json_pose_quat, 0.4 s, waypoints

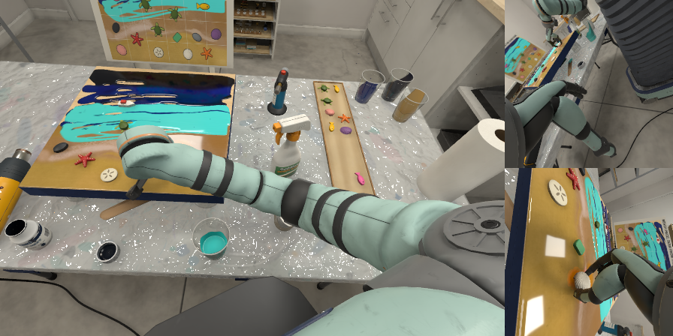R 505 -26 130, 10 -39 -92, 97 23 0, 19, tips 13 17 104, 13 60 106, 6 37 58. L 271 518 101, -7 -3 -100, -41 91 0, 81, tips 13 16 100, 18 -95 101, 3 -95 102. Base. Head -25 50. Camera 118 -30 611, 49 -27 -83, -42 -91 5
{"right": {"position": [0.505, -0.026, 0.130], "rotation": [0.163, 0.606, 0.768, -0.125], "gripper": 0.019, "thumb": [0.013, 0.017, 0.104], "index": [0.013, 0.060, 0.106], "middle": [0.006, 0.037, 0.058]}, "left": {"position": [0.271, 0.518, 0.101], "rotation": [0.037, 0.210, -0.977, 0.008], "gripper": 0.081, "thumb": [0.013, 0.016, 0.100], "index": [0.018, -0.095, 0.101], "middle": [0.003, -0.095, 0.102]}, "base": [0.000, 0.000, 0.000], "head": [-0.435, 0.874]}

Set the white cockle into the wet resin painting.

{"right": {"position": [0.500, -0.018, 0.135], "rotation": [0.152, 0.578, 0.794, -0.112], "gripper": 0.004, "thumb": [0.014, 0.023, 0.104], "index": [0.013, 0.055, 0.105], "middle": [0.006, 0.036, 0.057]}, "left": {"thumb": [0.013, 0.017, 0.100]}, "head": [-0.432, 0.873]}
